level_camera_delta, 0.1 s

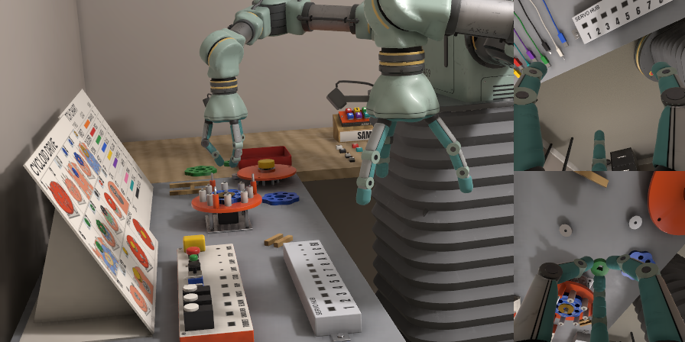R -84 395 1767, 0 100 0, 100 0 -3, 21, tips 0 -18 147, 17 10 147, -16 10 147. L 184 285 1078, 0 100 0, -21 0 98, 142, tips 0 82 147, 71 -41 147, -71 -41 147. Base. Camera 494, -1 23 97, 100 6 0

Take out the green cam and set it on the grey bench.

R500557506500500500485t500506498i493496497m508495497 L500500500500500500500 B500500500
